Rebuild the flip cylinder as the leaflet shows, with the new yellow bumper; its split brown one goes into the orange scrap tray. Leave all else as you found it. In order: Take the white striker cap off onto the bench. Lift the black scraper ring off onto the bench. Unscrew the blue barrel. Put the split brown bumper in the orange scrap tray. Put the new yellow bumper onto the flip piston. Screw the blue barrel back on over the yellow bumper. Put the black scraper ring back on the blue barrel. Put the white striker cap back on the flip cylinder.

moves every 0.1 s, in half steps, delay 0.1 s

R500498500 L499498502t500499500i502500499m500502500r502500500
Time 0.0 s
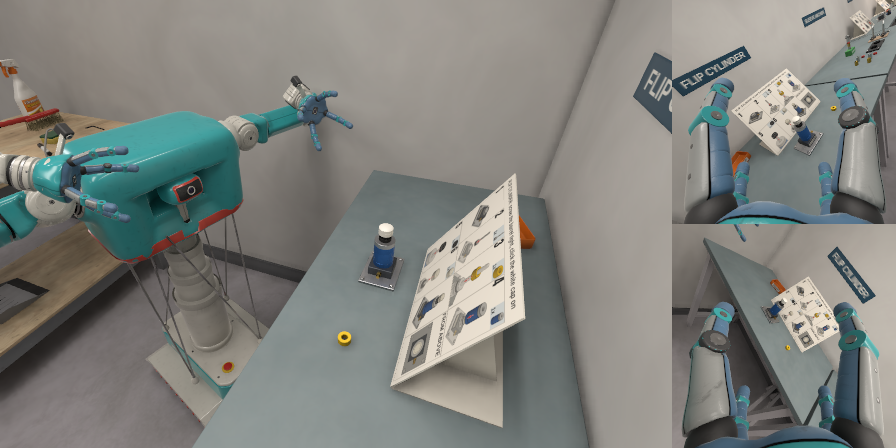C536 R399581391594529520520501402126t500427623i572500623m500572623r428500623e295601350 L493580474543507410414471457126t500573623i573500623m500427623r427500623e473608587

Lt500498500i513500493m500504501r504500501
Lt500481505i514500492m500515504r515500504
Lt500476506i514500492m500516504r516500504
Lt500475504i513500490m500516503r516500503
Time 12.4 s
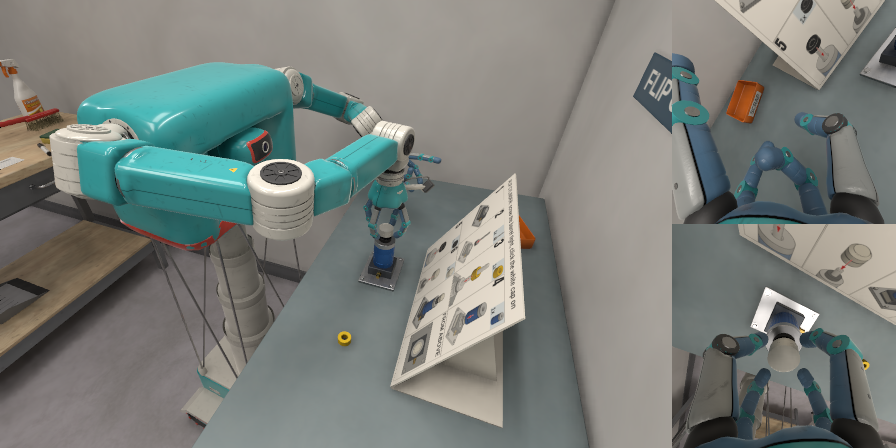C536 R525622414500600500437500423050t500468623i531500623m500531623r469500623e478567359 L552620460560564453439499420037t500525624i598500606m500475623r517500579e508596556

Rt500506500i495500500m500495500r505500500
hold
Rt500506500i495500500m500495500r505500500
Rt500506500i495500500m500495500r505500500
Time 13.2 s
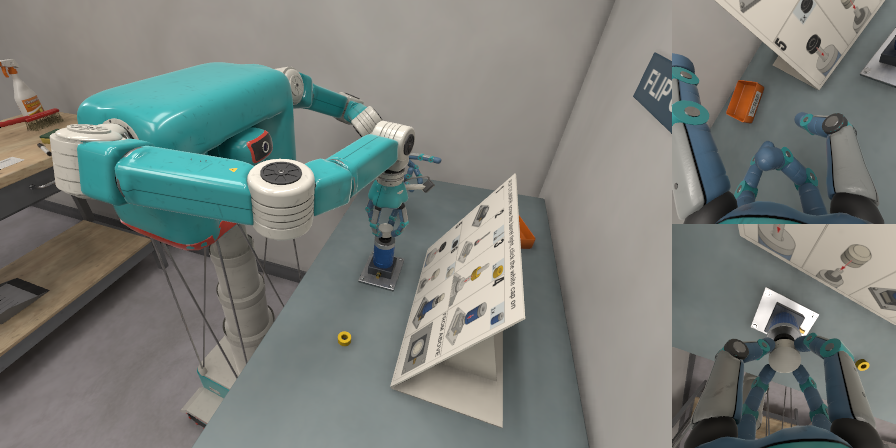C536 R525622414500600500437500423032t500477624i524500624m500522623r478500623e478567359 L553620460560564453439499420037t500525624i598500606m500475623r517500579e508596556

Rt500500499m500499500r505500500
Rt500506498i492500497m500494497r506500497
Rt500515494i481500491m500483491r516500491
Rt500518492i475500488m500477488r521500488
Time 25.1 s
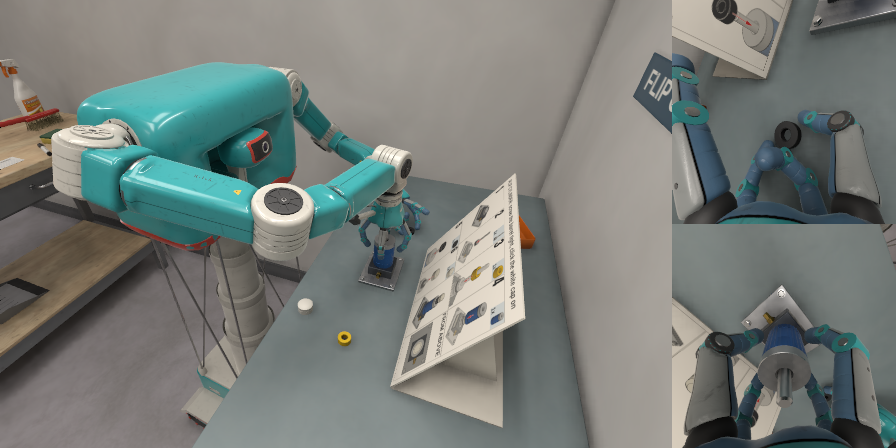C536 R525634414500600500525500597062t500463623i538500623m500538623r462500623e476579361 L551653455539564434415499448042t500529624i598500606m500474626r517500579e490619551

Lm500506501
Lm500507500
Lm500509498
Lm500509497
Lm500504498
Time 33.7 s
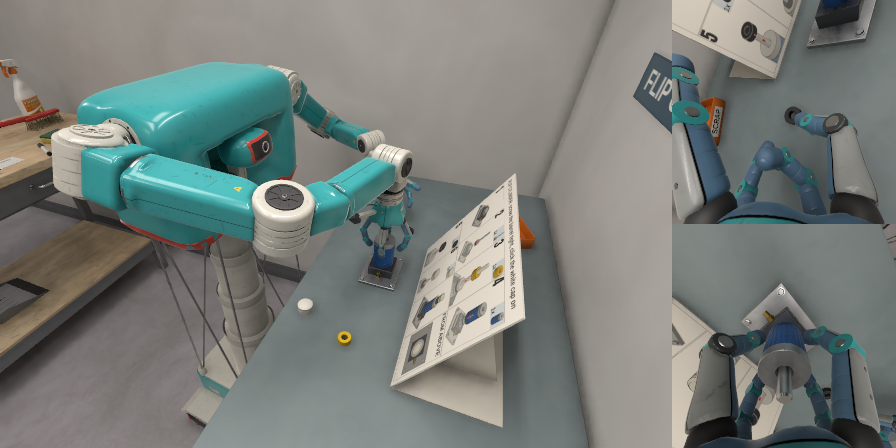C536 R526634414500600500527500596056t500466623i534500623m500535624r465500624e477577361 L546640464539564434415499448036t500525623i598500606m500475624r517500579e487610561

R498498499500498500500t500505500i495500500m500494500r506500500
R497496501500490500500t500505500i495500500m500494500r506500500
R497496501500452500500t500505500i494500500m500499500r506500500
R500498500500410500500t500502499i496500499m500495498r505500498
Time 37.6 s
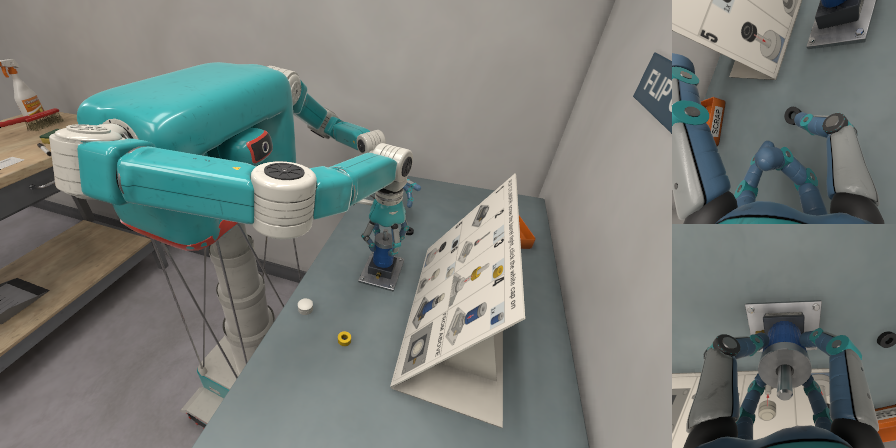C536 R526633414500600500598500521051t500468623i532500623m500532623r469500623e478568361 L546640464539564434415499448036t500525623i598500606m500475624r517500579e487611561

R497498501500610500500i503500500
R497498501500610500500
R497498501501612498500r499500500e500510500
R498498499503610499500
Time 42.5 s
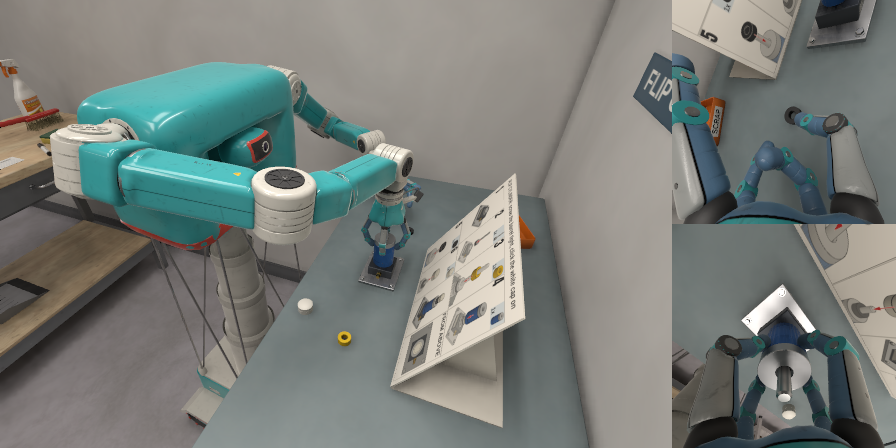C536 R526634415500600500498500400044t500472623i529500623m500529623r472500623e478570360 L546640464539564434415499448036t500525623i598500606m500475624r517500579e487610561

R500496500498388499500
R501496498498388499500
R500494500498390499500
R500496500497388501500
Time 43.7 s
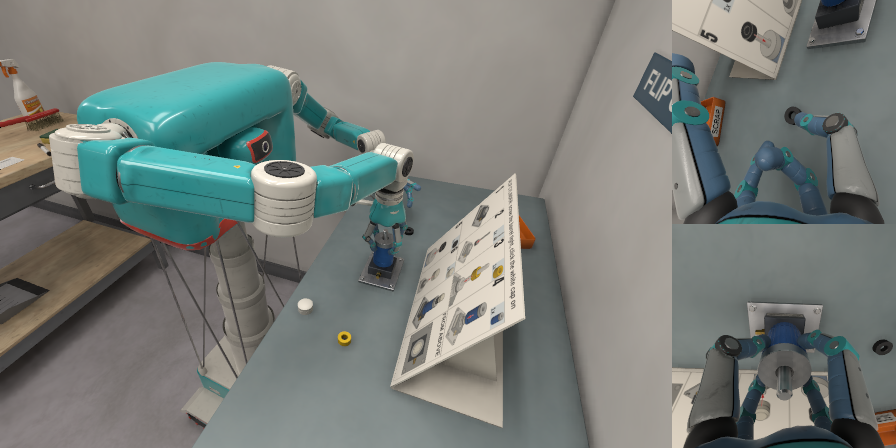C536 R526633414500600500589500545044t500472623i529500623m500529623r472500623e478567361 L546640464539564434415499448036t500525623i598500606m500475624r517500579e487610561

Rt500506498i490500497m500490497r510500497
Rt500499500i499500500m500499500r501500500
R500496500500502500500t500499500i501500500m500501500r499500500
R500496500500510500500t500498500i502500500m500503500r497500500e497508497
R499496502500548500500t500497500i503500500m500504500r496500500
R497498501501588498500t500496500i504500500m500504500r495500500
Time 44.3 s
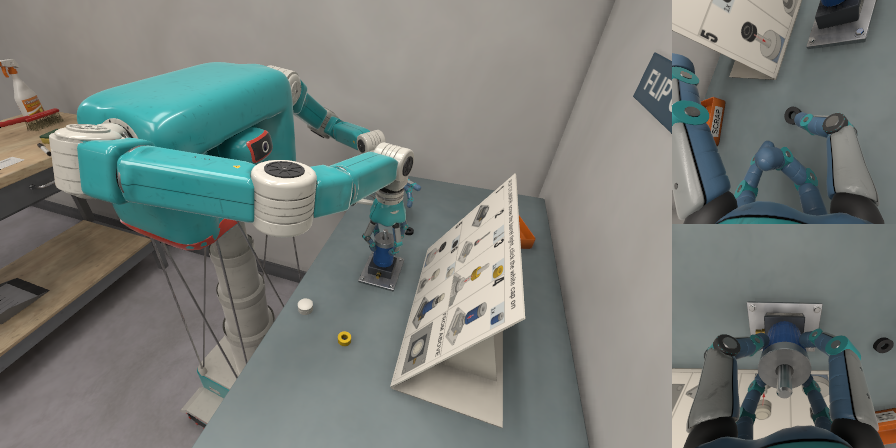C536 R526633414500600500592500538049t500469623i532500624m500531624r469500623e478568361 L546640464539564434415499448036t500525623i598500606m500475624r517500579e487611561

R497498501501606498500t500496500
R498500499500612500500t500498500
R497498501502612501500
R499498502502612501500
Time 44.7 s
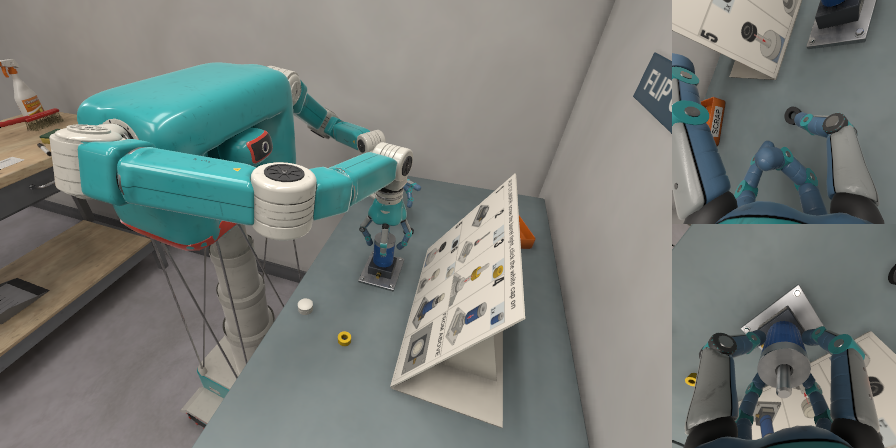C536 R526633414500600500592500461056t500465623i535500624m500535624r465500623e478569360 L546640464539564434415499448036t500525623i598500606m500475624r517500579e487611561

R500498500500612500500
R498498499500612500500
R497496501501610498500
R498496499501610498500
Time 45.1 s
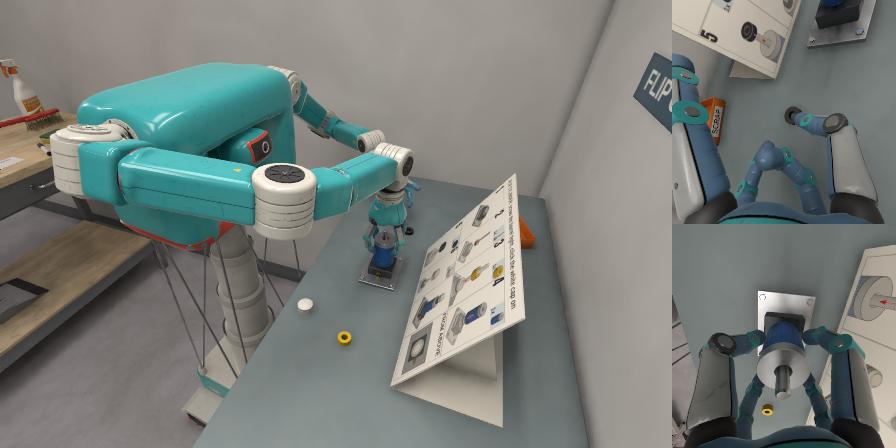C536 R526633414500600500532500405057t500465623i535500624m500535624r465500623e478569360 L546640464539564434415499448036t500525623i598500606m500475624r517500579e487611561

R500498500500612500500e497514501
R500498500502612501500
R497498501503610499500
R497498501501610498500
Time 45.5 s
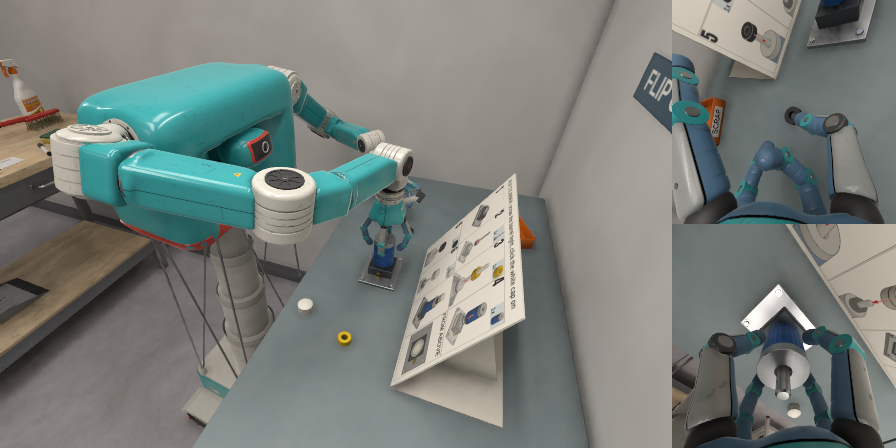C536 R526633414500600500451500413057t500465623i535500624m500535624r465500623e478571360 L546640464539564434415499448036t500525623i598500606m500475624r517500579e487610561

R497498501500612500500
R499498502500610500500
R500498500500610500500
R498498499500612500500
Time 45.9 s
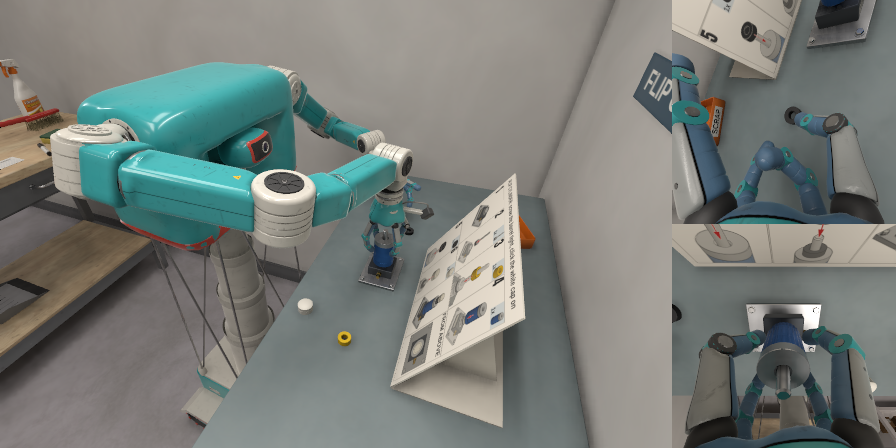C536 R526633414500600500403500477057t500465623i535500624m500535624r465500623e477572360 L546640464539564434415499448036t500525623i598500606m500475624r517500579e487611561

R497498501500612500500
R499498502503612499500
R499496502503612499500
R498496499500610500500
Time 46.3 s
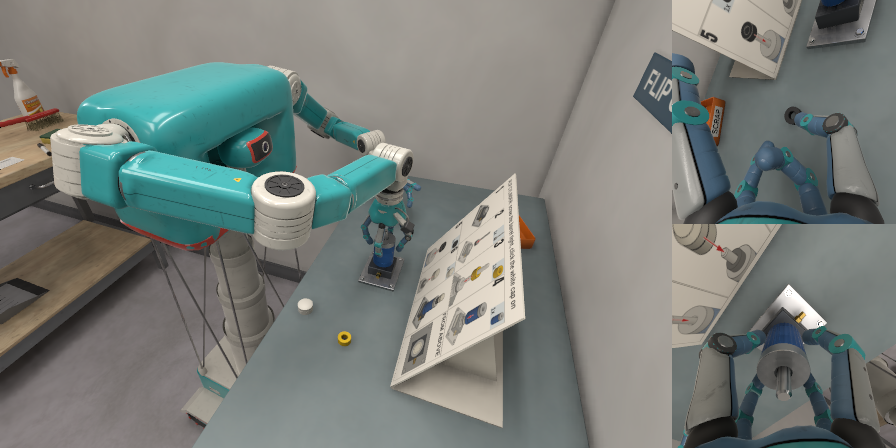C536 R526633414500600500418500558057t500465623i535500624m500535624r465500623e477574360 L546640464539564434415499448036t500525623i598500606m500475624r517500579e487611561

R498498499500610500500
R499498502500610500500
R499498502500612500500e497516503
R498498499500604500500
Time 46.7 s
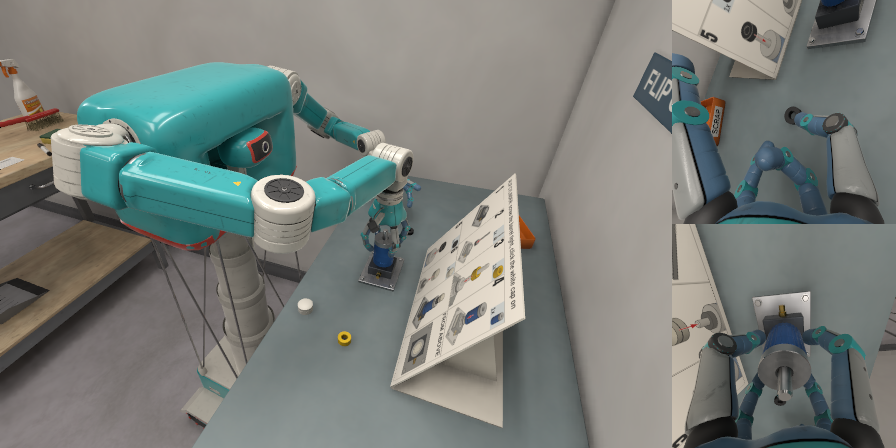C536 R526633415500600500488500599057t500465623i535500624m500535624r465500623e477576361 L546640464539564434415499448036t500525623i598500606m500475624r517500579e487611561

R498498499500564500500
R500498500500522500500
R499498502
hold
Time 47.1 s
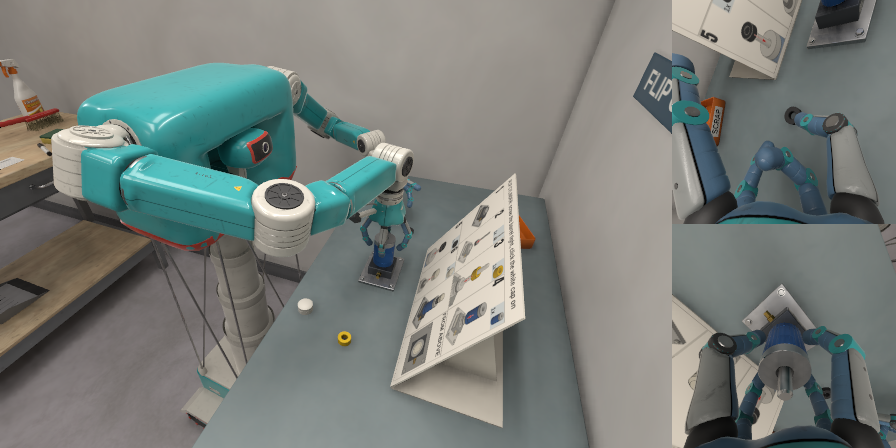C536 R526633414500600500527500596057t500465623i535500624m500535624r465500623e477577361 L546640464539564434415499448036t500525623i598500606m500475624r517500579e487611561

Rt500504500i495500500m500495500r505500500
Rt500505500i494500500m500494500
Rt500505500i494500500m500494500r505500500
R498498499501498498500t500505500i494500500m500494500r505500500
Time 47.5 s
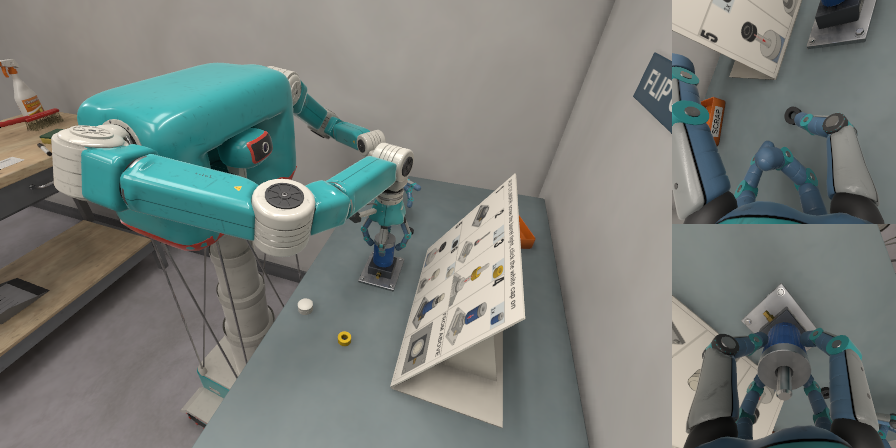C536 R526633415500600500526500596048t500469623i531500624m500531624r469500623e477577361 L546640464539564434415499448036t500525623i598500606m500475624r517500579e487611561

R498498499500490500500t500505500i498500500m500499500r506500500
R498498499500452500500t500504499i494500498m500493498r506500498
R500498500500410500500t500508497i486500495m500485495r512500496
R500498500498392499500t500512495i480500492m500479491r519500492
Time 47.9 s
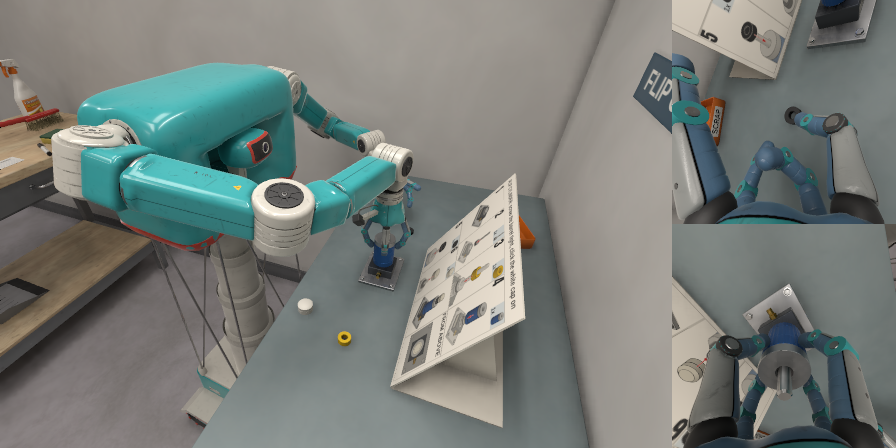C536 R526633414500600500491500600045t500471623i529500624m500530624r471500623e477576360 L546640464539564434415499448036t500525623i598500606m500475624r517500579e487611561

R498496499498390499500t500513495i480500492m500479491
R498496499500388500500t500512495
R500496500499388502500m500480493
R498496499498388499500
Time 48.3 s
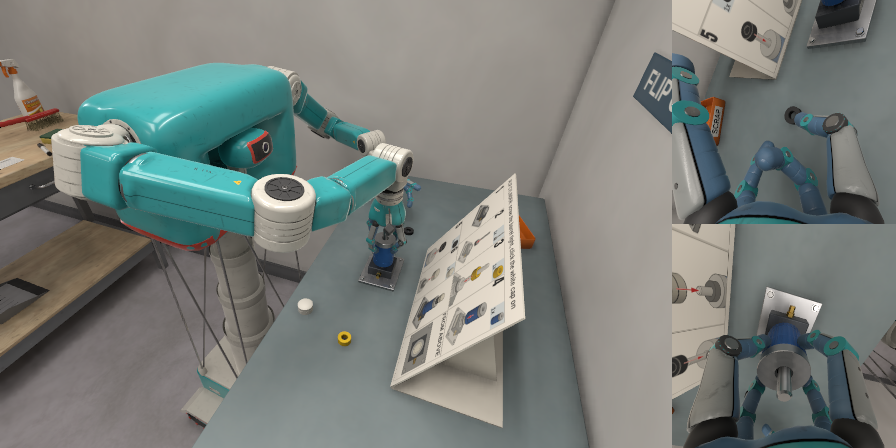C536 R526633414500600500420500561044t500472623i528500623m500529623r471500623e477574360 L546640464539564434415499448036t500525623i598500606m500475624r517500579e487611561

R498494499498388499500
R498494499500390500500
R498496499500390500500
R498496499498388499500
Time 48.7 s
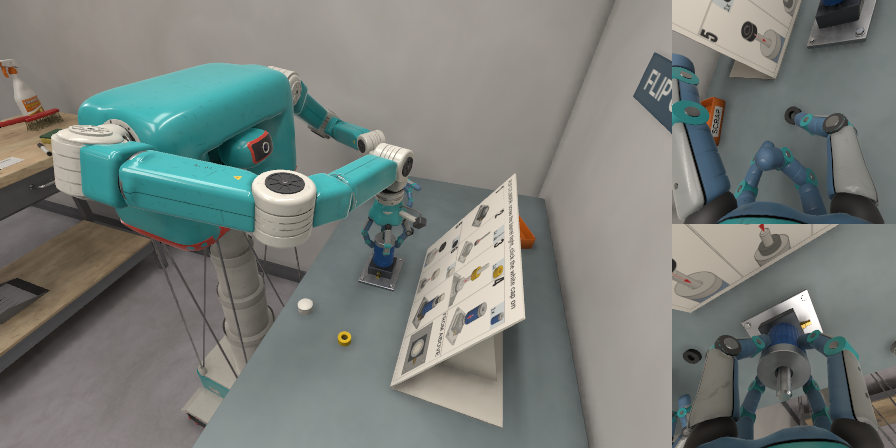C536 R526633414500600500400500492044t500472623i528500623m500529623r471500623e477572360 L546640464539564434415499448036t500525623i598500606m500475624r517500579e487611561

R498494499498388499500
R498494499498388499500
R498494499498388499500
R498494499498390499500
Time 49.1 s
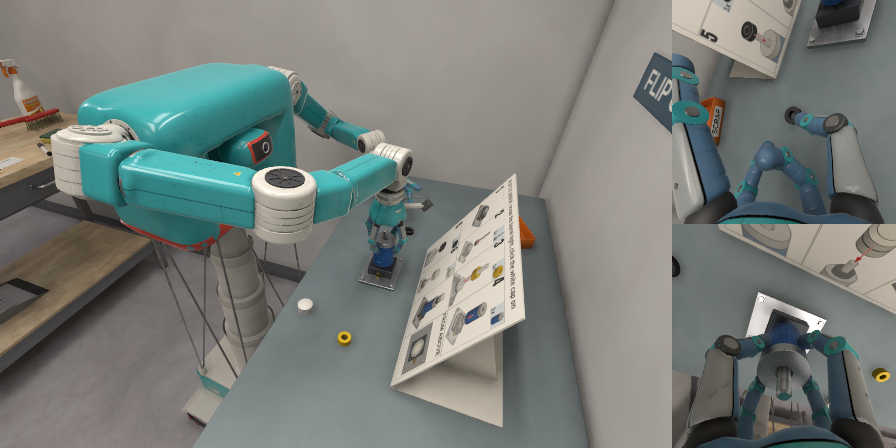C536 R526633415500600500449500414044t500471623i529500623m500529623r471500623e478570360 L546640464539564434415499448036t500525623i598500606m500475624r517500579e487611561

R498494499500390500500e502500501
R498494499500388500500
R498494499498390499500
R498494499498390499500
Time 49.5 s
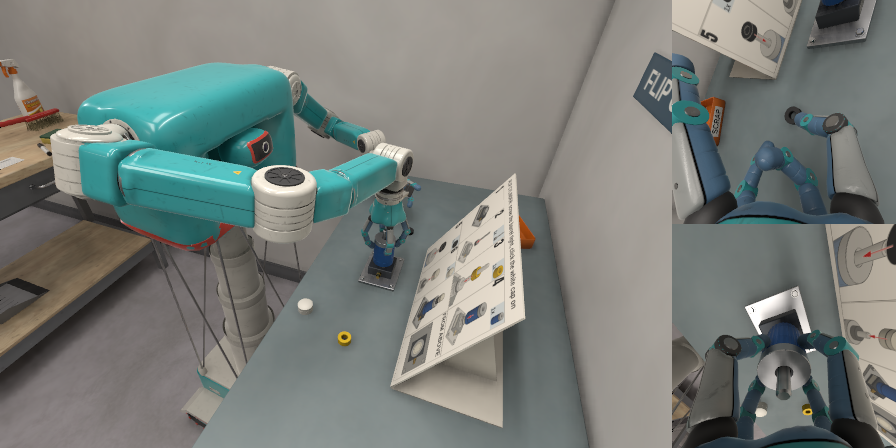C536 R526633415500600500528500404044t500471623i529500623m500529623r471500623e478569360 L546640464539564434415499448036t500525623i598500606m500475624r517500579e487611561

R500494500498388499500
R500494500500388500500
R498494499500388500500
R500494500498388499500
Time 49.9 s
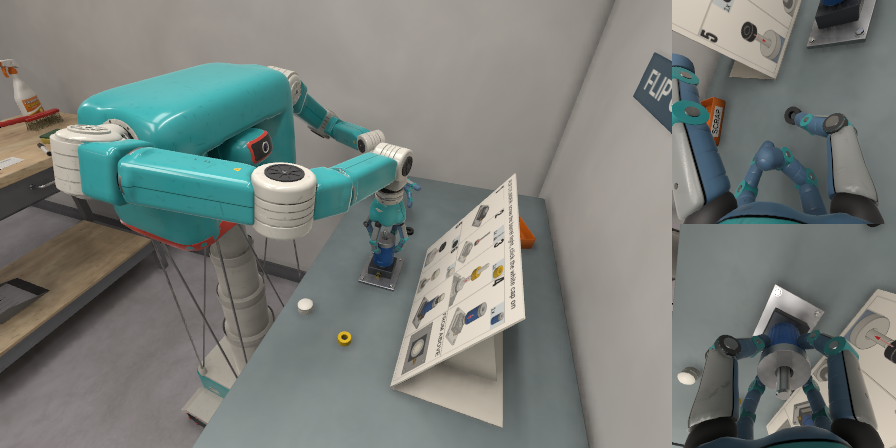C536 R526633415500600500590500456044t500472623i529500623m500529623r471500623e478568360 L546640464539564434415499448036t500525623i598500606m500475624r517500579e487611561

R500494500498386499500
R500494500498388499500
R500494500500396500500
R500494500500434500500
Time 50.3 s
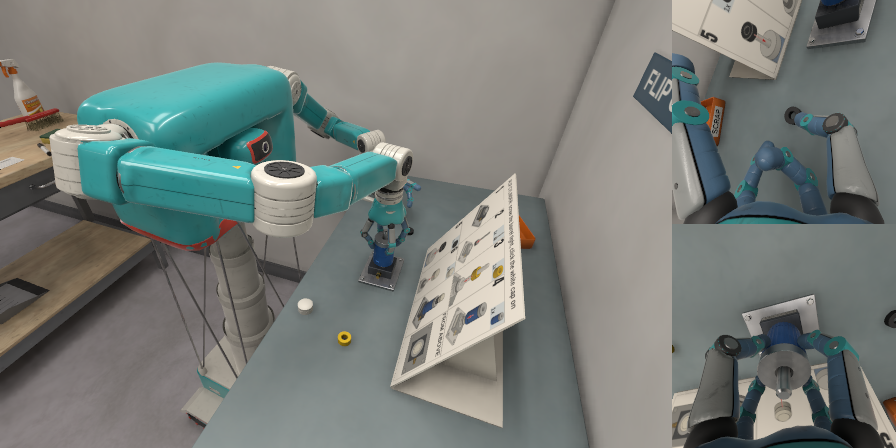C536 R526633414500600500593500536044t500471623i529500623m500529623r471500623e478568360 L546640464539564434415499448036t500525623i598500606m500475624r517500579e487611561

R500494500500476500500
hold
hold
Rt500509497i485500495m500485494r514500495
R500494500498504499500t500503499i495500499m500495499r505500499
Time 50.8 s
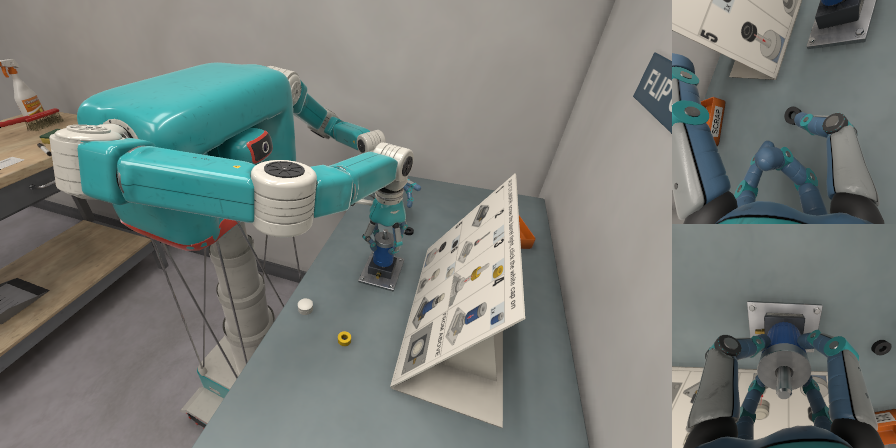C536 R526633414500600500589500546044t500471623i529500623m500529623r471500623e478567360 L546640464539564434415499448036t500525623i598500606m500475624r517500579e487611561

Rt500499500i501500500m500501500r499500500
R500496500500510500500t500498500i502500500m500502500r498500500
R500496500500546500500t500497500i503500500m500503500r497500500
R497498501500582500500t500496500i503500500m500504500r496500500e498510499
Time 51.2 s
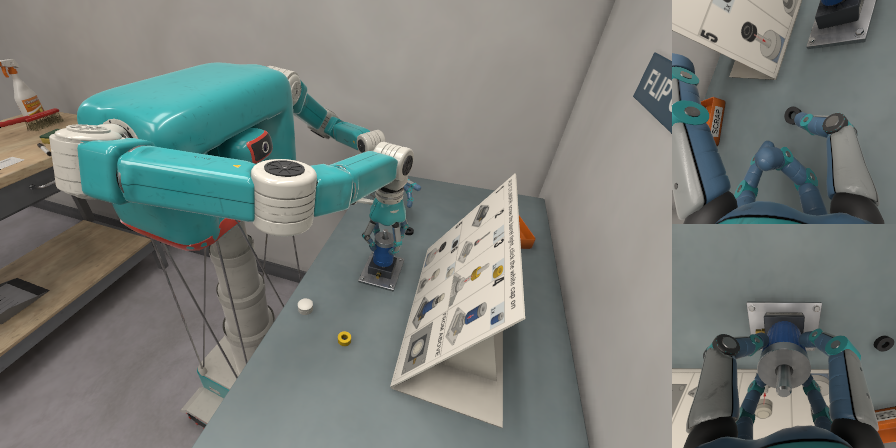C536 R526633414500600500595500531049t500468623i532500624m500531624r469500623e478567361 L546640464539564434415499448036t500525623i598500606m500475624r517500579e487611561

R497498501503600499500t500496500i504500499m500505500r496500500
R497498501503604499500t500498500
R498498499500604500500i502500500
R497498501500602500500m500500499r499500500
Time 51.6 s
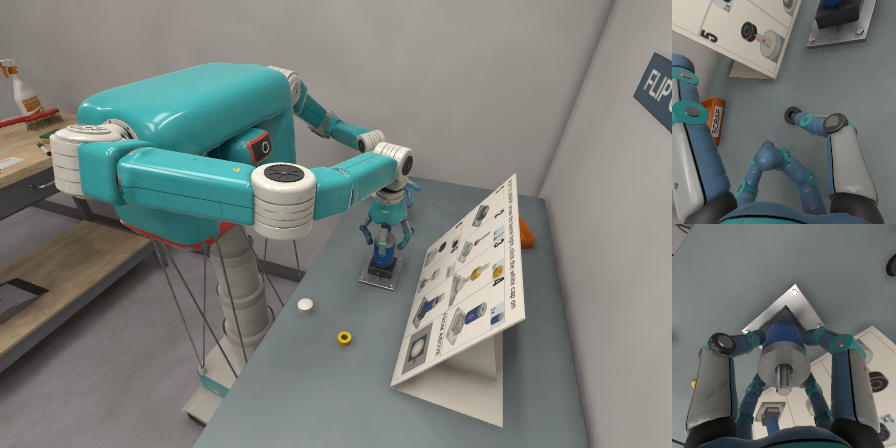C536 R526633414500600500590500456057t500465623i535500623m500536624r465500623e478569360 L546640464539564434415499448036t500525623i598500606m500475624r517500579e487611561

R499498502500602500500
R498498499502604501500
R497498501503604499500
R499498502501606498500
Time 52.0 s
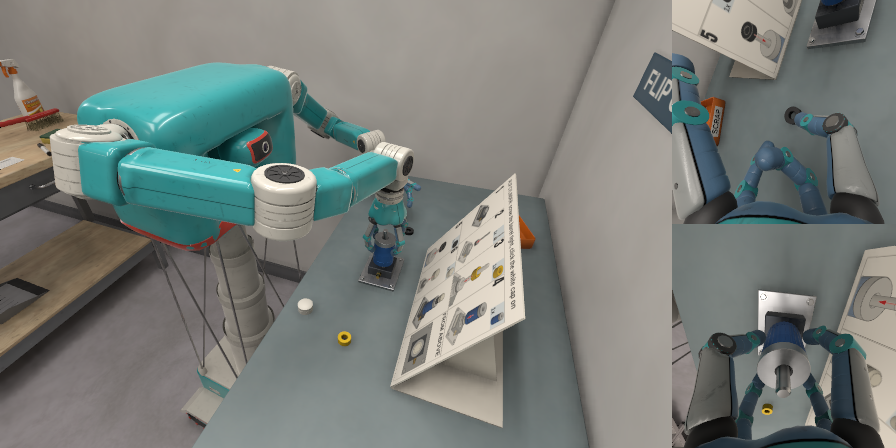C536 R526633414500600500534500406057t500465623i536500624m500535623r465500623e478569360 L546640464539564434415499448036t500525623i598500606m500475624r517500579e487611561

R500496500500604500500
R498496499500604500500
R498498499500604500500
R499498502501604498500e498512499
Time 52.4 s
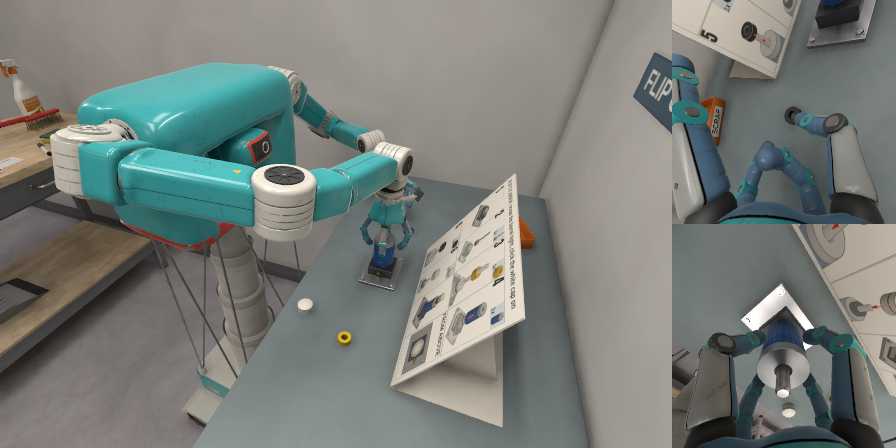C536 R526633414500600500457500410057t500465623i536500624m500535623r465500623e478570360 L546640464539564434415499448036t500525623i598500606m500475624r517500579e487611561

R499498502501602498500
R497498501502604501500
R498496499502604501500
R498498499500606500500
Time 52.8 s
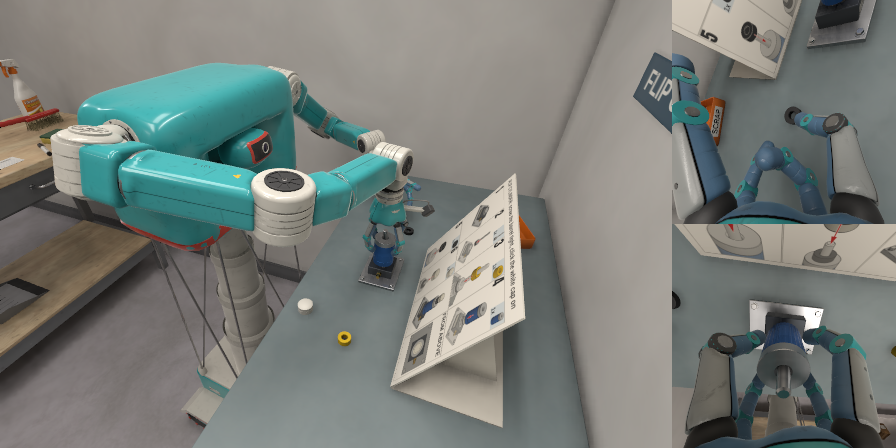C536 R526633414500600500406500466057t500465623i536500624m500535623r465500623e478572360 L546640464539564434415499448036t500525623i598500606m500475624r517500579e487611561

R499498502500604500500
R499498502500604500500
R498498499500602500500
R498498499500604500500
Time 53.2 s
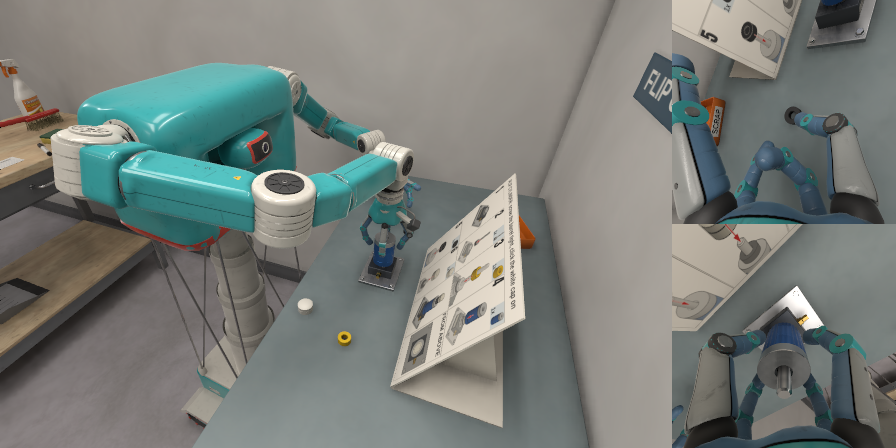C536 R526633414500600500409500542057t500465623i536500624m500535623r465500623e477572360 L546640464539564434415499448036t500525623i598500606m500475624r517500579e487611561

R499498502501604498500
R499498502501604498500e497514501
R497498501500604500500
R498498499502598501500
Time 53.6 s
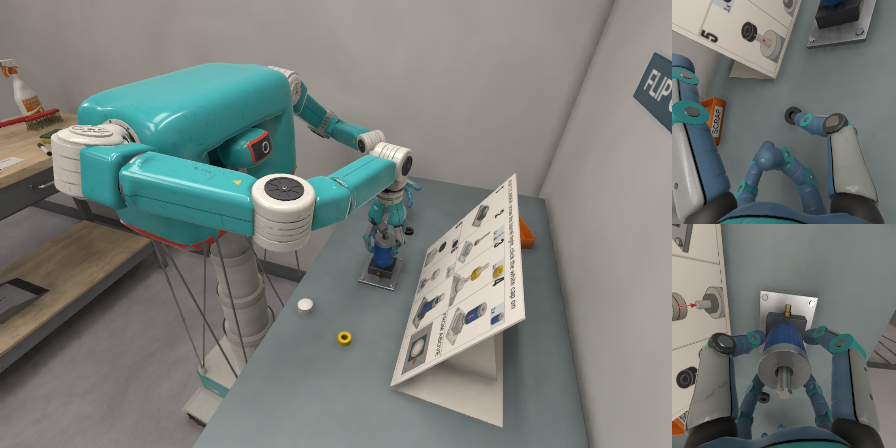C536 R526633414500600500465500594057t500465623i536500624m500535623r465500623e477575361 L546640464539564434415499448036t500525623i598500606m500475624r517500579e487610561

R500498500500560500500
R500496500500522500500
hold
hold
